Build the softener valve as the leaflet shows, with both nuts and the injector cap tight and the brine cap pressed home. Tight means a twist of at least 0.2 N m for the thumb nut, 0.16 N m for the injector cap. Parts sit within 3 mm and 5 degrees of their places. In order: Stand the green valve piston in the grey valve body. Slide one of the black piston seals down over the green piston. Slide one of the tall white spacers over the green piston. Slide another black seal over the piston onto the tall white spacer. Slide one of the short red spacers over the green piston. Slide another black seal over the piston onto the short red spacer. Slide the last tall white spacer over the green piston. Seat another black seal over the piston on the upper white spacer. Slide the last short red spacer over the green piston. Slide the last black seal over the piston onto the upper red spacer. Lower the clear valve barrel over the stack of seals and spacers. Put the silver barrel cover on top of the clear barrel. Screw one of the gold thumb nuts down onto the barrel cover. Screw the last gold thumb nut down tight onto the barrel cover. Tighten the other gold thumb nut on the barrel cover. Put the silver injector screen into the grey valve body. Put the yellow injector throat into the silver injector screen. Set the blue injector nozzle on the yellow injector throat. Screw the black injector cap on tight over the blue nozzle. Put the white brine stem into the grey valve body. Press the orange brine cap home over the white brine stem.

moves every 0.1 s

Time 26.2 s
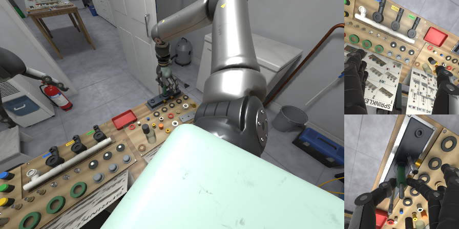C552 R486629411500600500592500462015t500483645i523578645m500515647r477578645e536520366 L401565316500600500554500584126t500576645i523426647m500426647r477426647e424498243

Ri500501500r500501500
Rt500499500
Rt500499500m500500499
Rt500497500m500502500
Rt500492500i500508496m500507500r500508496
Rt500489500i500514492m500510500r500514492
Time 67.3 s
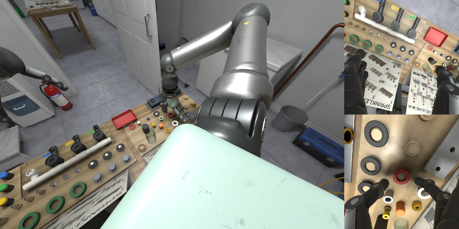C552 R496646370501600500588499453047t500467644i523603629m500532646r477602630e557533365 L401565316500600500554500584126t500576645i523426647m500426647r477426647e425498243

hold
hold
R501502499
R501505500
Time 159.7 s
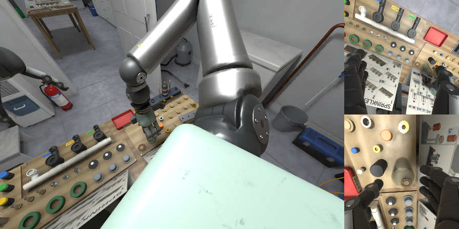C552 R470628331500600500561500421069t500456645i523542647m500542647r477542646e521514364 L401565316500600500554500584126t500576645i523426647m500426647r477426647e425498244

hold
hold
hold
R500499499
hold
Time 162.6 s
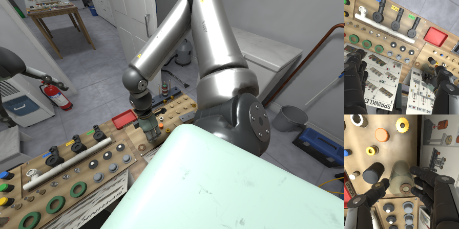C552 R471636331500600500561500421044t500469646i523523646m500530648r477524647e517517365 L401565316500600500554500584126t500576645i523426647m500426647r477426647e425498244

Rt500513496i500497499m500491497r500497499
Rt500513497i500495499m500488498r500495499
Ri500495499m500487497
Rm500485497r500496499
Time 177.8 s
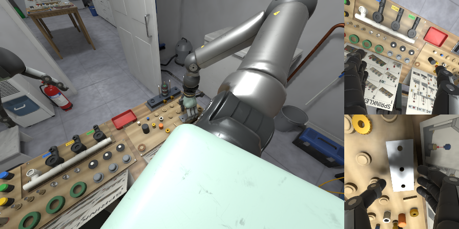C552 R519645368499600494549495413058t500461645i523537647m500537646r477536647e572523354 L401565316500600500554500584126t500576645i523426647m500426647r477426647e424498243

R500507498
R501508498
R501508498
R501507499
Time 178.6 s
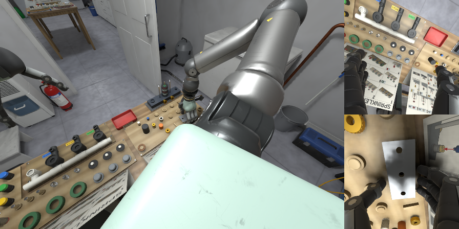C552 R519651368499600494549495413058t500461645i523537647m500537646r477536647e572527356 L401565316500600500554500584126t500576645i523426647m500426647r477426647e424498243

hold
R501500499t500503500i500497500m500497500r500496500
R501501498t500507500i500493500m500493500r500493500
R501501498t500510500i500490500m500490500r500494500
Rt500503500i500499500m500499500r500499500
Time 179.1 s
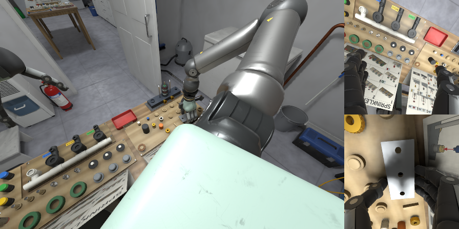C552 R519651368499600495549496413048t500465645i523531647m500531647r477534647e572527356 L401565316500600500554500584126t500576645i523426647m500426647r477426647e424498244

Rt500504499i500501499r500498499
Rt500507499i500498499m500498499r500494499
hold
hold
R501499498
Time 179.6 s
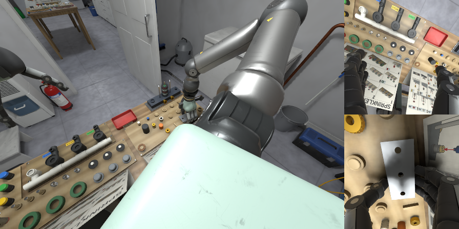C552 R519651368499600495549496413047t500467644i523531646m500532646r477533647e572527356 L401565316500600500554500584126t500576645i523426647m500426647r477426647e424498244

R501497499t500506499i500497500m500497500r500494499
R500493500t500507499i500496500m500496500
R499490500
R499489500t500509498i500494499m500495499r500495499
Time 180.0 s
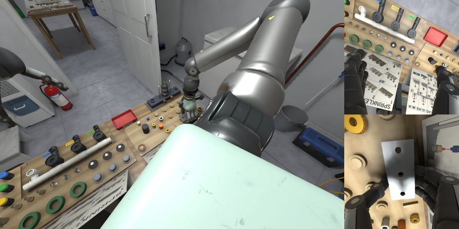C552 R519649368499600494549495413046t500467645i523531647m500531646r477531646e572525355 L401565316500600500554500584126t500576645i523426647m500426647r477426647e424498243

R499489500t500510498m500494499
R500490501t500511498i500493499r500494500
R500491501t500512498m500493499
R500493501t500513497i500493499r500493499
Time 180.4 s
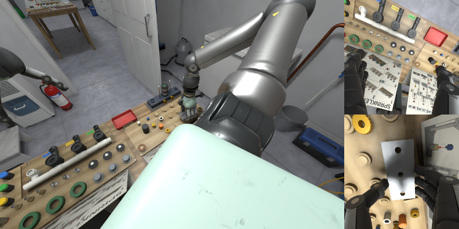C552 R519645369499600494549495413045t500468645i523531647m500531646r477531647e572523354 L401565316500600500554500584126t500576645i523426647m500426647r477426647e424498243

R500495500
R500497499t500515496i500492498m500492498r500492498
hold
Rt500517496i500491498m500491499
hold
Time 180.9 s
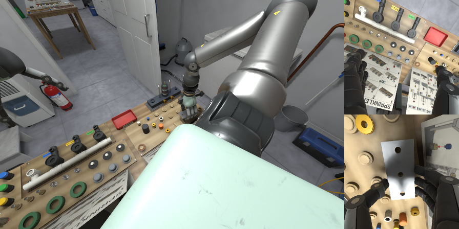C552 R519644369499600494549495413045t500468645i523530646m500531646r477530646e572523354 L401565316500600500554500584126t500576645i523426647m500426647r477426647e424498243

R500497499
R498490502
R496482506
R493474509
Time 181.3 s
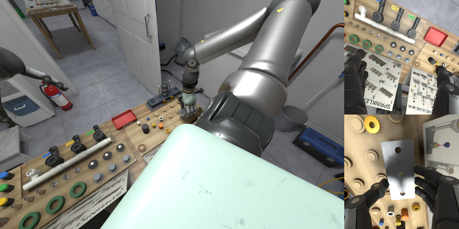C552 R517639371499600494549495413045t500468645i523530646m500531647r477530646e572521353 L401565316500600500554500584126t500576645i523426647m500426647r477426647e424498243

R492469510
R489469513
R486472515501498499500
R483477518502496498500
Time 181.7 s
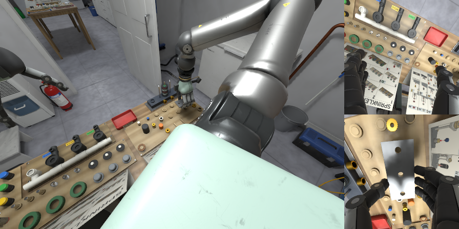C552 R512627378500600495551496414045t500468645i523530646m500531647r477530646e571518352 L401565316500600500554500584126t500576645i523426647m500426647r477426647e424498243

R480480520502495498500
R479481521502495498500e479502514
R480481522503496498500e471487510
R481481521504496497500
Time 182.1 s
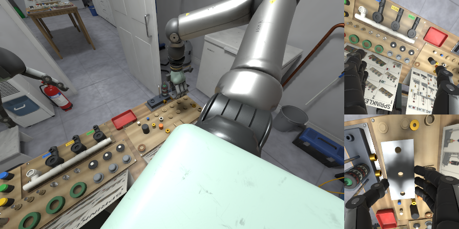C552 R503619388504600499556497417045t500468645i523530646m500531647r477530646e563518357 L401565316500600500554500584126t500576645i523426647m500426647r477426647e424498243

R480482521503495498500
R478485523502496499500
R477489525
R476494524501499500500
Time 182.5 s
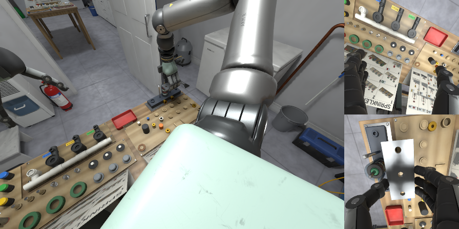C552 R493614399506600501560497420045t500468645i523530646m500531647r477530646e549512360 L401565316500600500554500584126t500576645i523426647m500426647r477426647e424498243

R476496523
R475498522
R476501520
R485505513
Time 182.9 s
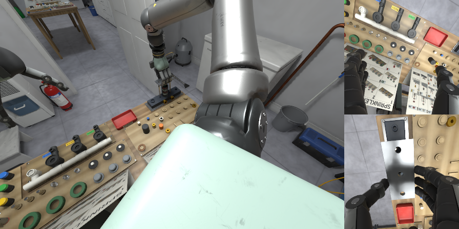C552 R483615408506600501561498420045t500468645i523530646m500531647r477530646e533511362 L401565316500600500554500584126t500576645i523426647m500426647r477426647e424498243

R495508505
R501505500
hold
R501498498
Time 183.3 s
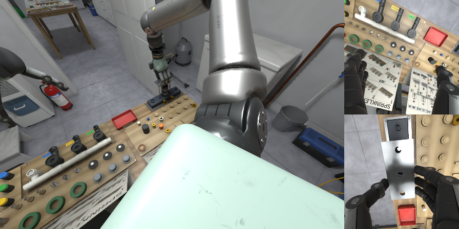C552 R482617409506600502561498420045t500468645i523530646m500531647r477530646e531512363 L401565316500600500554500584126t500576645i523426647m500426647r477426647e424498243

hold
R500499499
R501500499
R502500498500500499500
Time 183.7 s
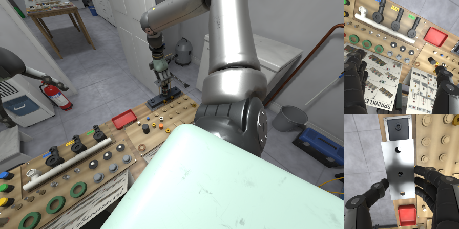C552 R482617409506600502560498420045t500468645i523530646m500531647r477530646e531512363 L401565316500600500554500584126t500576645i523426647m500426647r477426647e424498243

R503500497
R502500498501501499500
hold
hold
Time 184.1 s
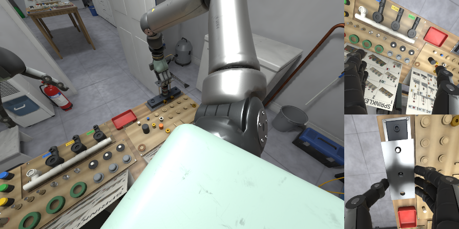C552 R483618409507600502560498420045t500468645i523530646m500531647r477530646e531512363 L401565316500600500554500584126t500576645i523426647m500426647r477426647e424498243

hold
hold
hold
R501498497
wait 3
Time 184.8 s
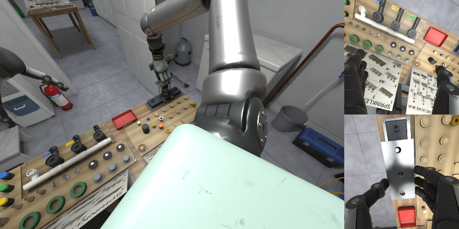C552 R483618409507600502560498420045t500468645i523530646m500531647r477530646e531512363 L401565316500600500554500584126t500576645i523426647m500426647r477426647e424498243

R500500499
R500501499
R500502498
R500502498
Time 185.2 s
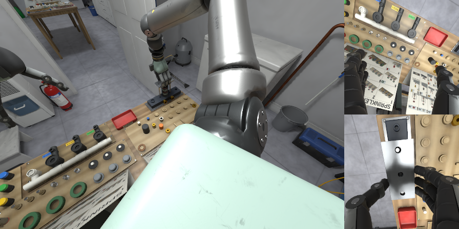C552 R483619409507600502560498420045t500468645i523530646m500531647r477530646e531513363 L401565316500600500554500584126t500576645i523426647m500426647r477426647e424498243

R500501498
R500501499
R500502499
hold
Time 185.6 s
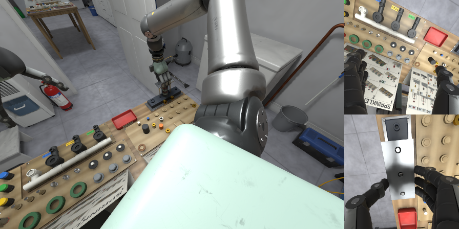C552 R483621409507600502560498420045t500468645i523530646m500531647r477530646e530513364 L401565316500600500554500584126t500576645i523426647m500426647r477426647e424498243

R500500498
hold
hold
hold
R501500498
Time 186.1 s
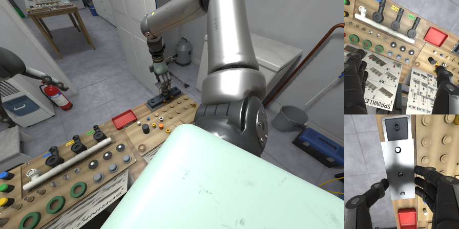C552 R482621409507600502560498420045t500468645i523530646m500531647r477530646e530514364 L401565316500600500554500584126t500576645i523426647m500426647r477426647e424498243

R501502498
R501503499
R500503499
R500503498
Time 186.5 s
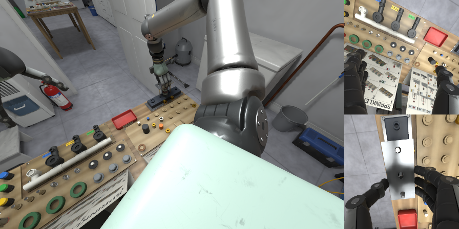C552 R482623409507600502560498420045t500468645i523530646m500531647r477530646e530515364 L401565316500600500554500584126t500576645i523426647m500426647r477426647e424498243

R501503498
R501503498
R501503498
hold
hold
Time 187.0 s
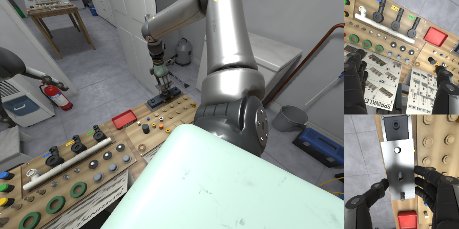C552 R483625409507600502560498420045t500468645i523530646m500531647r477530646e529515365 L401565316500600500554500584126t500576645i523426647m500426647r477426647e424498243

R501501499t500508498i500495499m500495499r500496500
Rt500501500i500500501m500500501r500499500
Rt500499500i500501500m500501500r500501500
Rm500501500
Rt500499500i500501500m500501500r500501500
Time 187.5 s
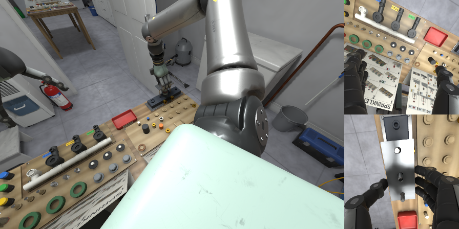C552 R483625409507600502560498420048t500466645i523532647m500532647r477532647e529516365 L401565316500600500554500584126t500576645i523426647m500426647r477426647e424498243

Rt500499500i500501500m500501500r500501500
Rt500495500i500505500m500505500r500505500
R500498498t500492500i500507500m500507500r500508500
Rt500493500r500506500
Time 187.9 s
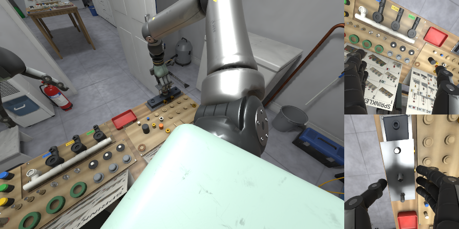C552 R483625409507600502560498420057t500462645i523536647m500537647r477537647e529516365 L401565316500600500554500584126t500576645i523426647m500426647r477426647e424498243

Rt500496500
hold
hold
R501495499500498501500
R501489499499496502500
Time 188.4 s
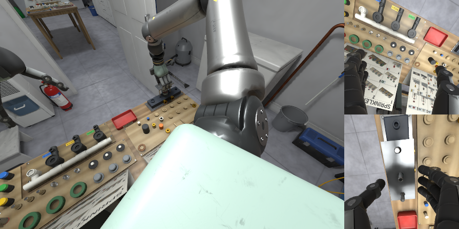C552 R483624409506600502561498421062t500459645i523539647m500539647r477539647e530515365 L401565316500600500554500584126t500576645i523426647m500426647r477426647e424498243

R501482499498494503500
R501475499499492504500
R502476499499492503500
R502482499499494503500
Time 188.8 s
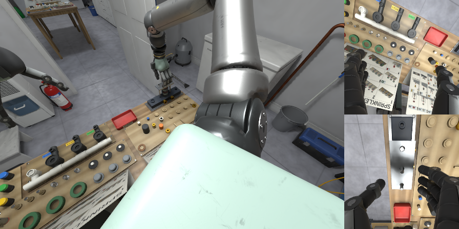C552 R483616409501600501569500428062t500459645i523539647m500539647r477539647e534512363 L401565316500600500554500584126t500576645i523426647m500426647r477426647e424498243

R501489499499497502500
hold
hold
hold
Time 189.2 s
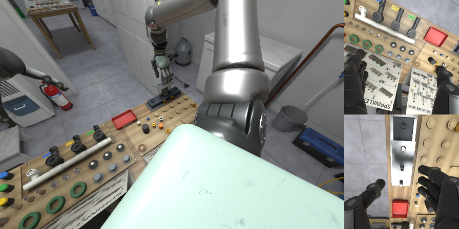C552 R483613409500600500571500430062t500459645i523539647m500539647r477539647e536511362 L401565316500600500554500584126t500576645i523426647m500426647r477426647e424498243

hold
Rt500498501i500504501m500502500r500504501
Rt500490503i500515501m500510502r500515501
Rt500478503i500541496m500523502r500541496
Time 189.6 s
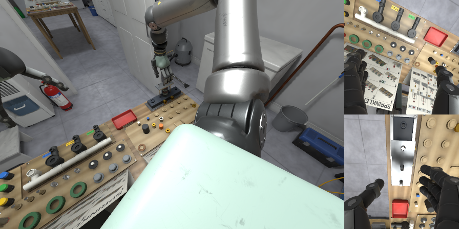C552 R483613409500600500571500429072t500455646i523547648m500544648r477547648e536511362 L401565316500600500554500584126t500576645i523426647m500426647r477426647e424498243

Rt500473501i500552488m500530500r500552488
Rt500475499i500543486m500526498r500543486
Rt500484498i500526487m500515497r500526486
Rt500489497i500514490r500515489
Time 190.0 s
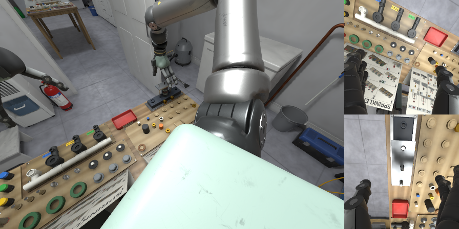C552 R483613409500600500571500429124t500430647i523594636m500572648r477594636e536511362 L401565316500600500554500584126t500576645i523426647m500426647r477426647e424498243

Ri500508493
Rt500496498r500505496
R501499495500497500500t500502499m500497500
R502499488500493500500t500506500m500493500
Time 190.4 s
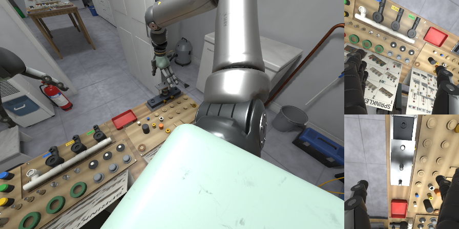C552 R483613409500600499572500431126t500425645i523599633m500573647r477602629e536511362 L401565316500600500554500584126t500576645i523426647m500426647r477426647e424498243

R504499481500489500500t500510500m500491500
R505499476500486500500t500511500m500490500
R506500473500484500500t500510500m500490500
R505500472501483500500t500508500m500489500
